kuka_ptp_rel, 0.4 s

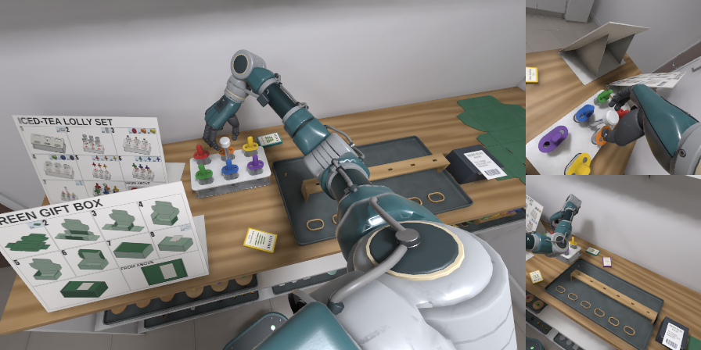R joints 47 33 -23 67 78 -99 -76, 588 -230 1071, 0 0 -100, 2 100 0, 46, tips 15 16 125, 24 77 126, 7 77 125, -10 40 66, -21 39 59. Torso joints 878. Base. Head -34 54. Camera 115 -46 1589, 48 -33 -82, -57 -82 0

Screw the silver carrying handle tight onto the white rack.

PTP_REL {A1 8.85, A2 -1.85, A3 -10.84, A4 -11.74, A5 4.54, A6 -7.50, A7 -20.13}
GRIP(46.0)
